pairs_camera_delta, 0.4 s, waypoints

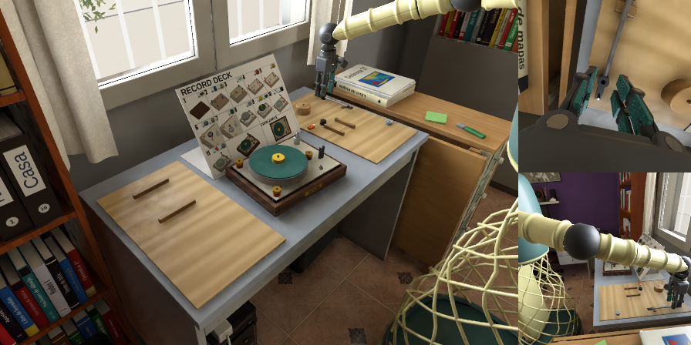R 278 -356 1574, 1 79 61, -71 43 -55, 35. Base. Camera 734, -1 -79 -61

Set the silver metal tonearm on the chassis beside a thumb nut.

position x=+1 y=+16 z=+14 | base forward=+0 left=+0 turn_left=+0.0
